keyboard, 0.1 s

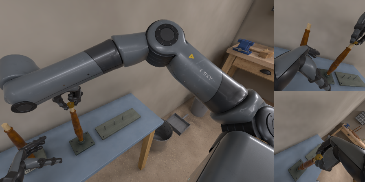R -226 391 380, 0 100 0, 52 0 85, 17, tips 13 29 123, 25 62 124, 6 64 123, -14 43 57. L -278 515 255, 53 51 68, 79 0 -61, 96, tips 17 13 122, 29 -106 123, 6 -107 125, -18 -107 121. Base. Camera 676, 5 63 78, 100 -9 0

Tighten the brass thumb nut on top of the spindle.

R> x8 thumb -5 -12 3 index 0 5 1 middle 0 8 2
